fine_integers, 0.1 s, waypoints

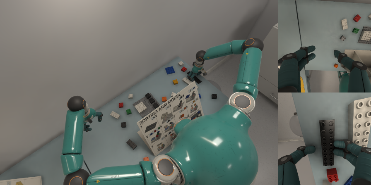R 439 -425 804, 0 0 -100, 4 100 0, 42, tips 0 -30 129, 12 29 131, -12 29 131. L 464 365 1064, 0 0 -100, -1 -100 0, 49, tips 0 34 145, 12 -32 146, -12 -32 146. Base. Camera 4 304 1932, 46 -24 -86, -59 -80 -9
43926,-42523,80431,-580,-31406,-35,4196,0,-3017,12934,1151,2894,13075,-1152,2883,13054,46367,36500,106387,-31413,126,-27,4901,0,3372,14526,1151,-3239,14621,-1152,-3239,14621,0,0,0

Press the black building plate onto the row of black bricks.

43916,-42538,80091,-667,-31372,-67,4192,0,-3041,12944,1152,2925,13085,-1151,2914,13065,46404,36474,106418,-31419,-7,1,4886,0,3400,14530,1152,-3272,14627,-1151,-3272,14627,-51,-15,0
